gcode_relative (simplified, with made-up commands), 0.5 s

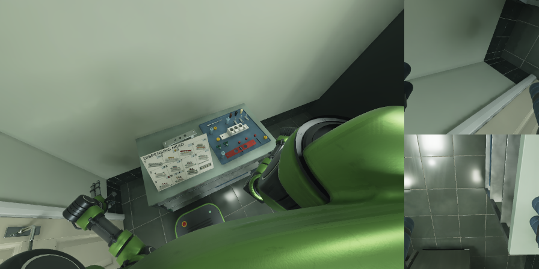R 213 -614 168, 0 0 -100, 100 9 0, 126, tips 0 -75 146, 12 74 147, -12 74 147. L 427 422 183, 68 18 -71, -68 -18 -71, 126, tips 0 75 145, 12 -74 147, -12 -74 147. Base. Head -22 57. Camera 97 -27 989, 51 -21 -84, -38 -92 0

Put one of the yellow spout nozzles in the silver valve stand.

T1 G91 G1 X0.0 Y-0.4 Z-0.2
T2 G91 G1 X-0.2 Y-0.3 Z0.2
M100 (base) -6.9 -43.3 15.9
